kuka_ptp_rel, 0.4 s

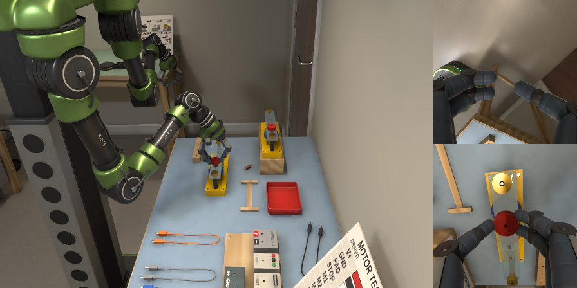R joints -58 6 111 -35 -92 -132, 374 117 116, 4 -1 -100, -100 1 -4, 25, tips 0 -22 145, 12 20 146, -12 20 146. L joints 95 22 94 35 -95 127, 100 759 142, 0 0 -100, 85 53 0, 22, tips 0 20 130, 12 -19 130, -12 -19 131. Torso joints 596. Base. Camera 499 -1005 851, -9 85 -51, 100 7 -5

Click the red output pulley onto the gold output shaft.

R: PTP_REL {A1 0.08, A2 -0.19, A3 -0.25, A4 0.04, A5 0.40, A6 0.20}
R: GRIP(10.0)
L: GRIP(22.2)
